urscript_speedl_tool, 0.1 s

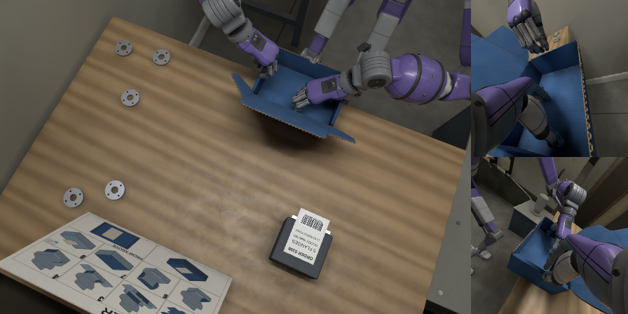R 66 892 532, 0 100 0, 91 0 -42, 4, tips 15 37 125, 21 56 125, 4 57 125, -12 57 122. L 216 975 468, -2 100 4, 100 2 8, 79, tips 15 1 125, 21 -90 126, 4 -95 125, -13 -94 122. Base. Camera 1792, -1 96 29, 100 1 0

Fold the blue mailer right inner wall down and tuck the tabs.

speedl(in_tool([0.003, -0.006, 0.004, 0.00, 0.00, 0.00]), a=5) # right
rq_move(245) # right
set_thumb([0.000, 0.000, 0.000]) # right
set_index([0.000, 0.009, -0.001]) # right
set_middle([0.000, 0.000, 0.000]) # right
set_ring([0.000, 0.000, 0.000]) # right
speedl(in_tool([0.000, 0.000, 0.000, 0.00, 0.00, 0.00]), a=5) # left
rq_move(87) # left
set_thumb([0.000, 0.000, 0.000]) # left
set_index([0.000, 0.000, 0.000]) # left
set_middle([0.000, 0.000, 0.000]) # left
set_ring([0.000, 0.000, 0.000]) # left
set_base([0.000, 0.000, 0.00])
